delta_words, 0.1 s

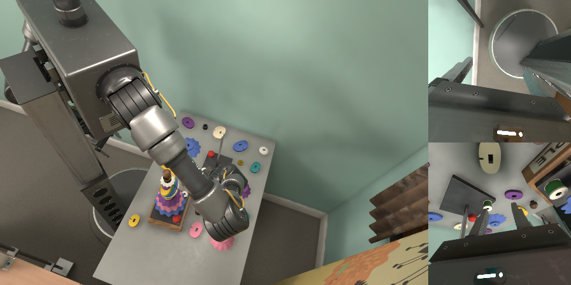R 64 1126 516, -27 89 36, -80 0 -59, 49. L -417 1296 762, 37 93 1, -40 16 -90, 110. Base. Camera 1967, 8 84 53, 100 -9 0

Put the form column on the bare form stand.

R left 7 up 8 near 55 tipaway 6 ccw 19 tipleft 6 L right 0 B500500500
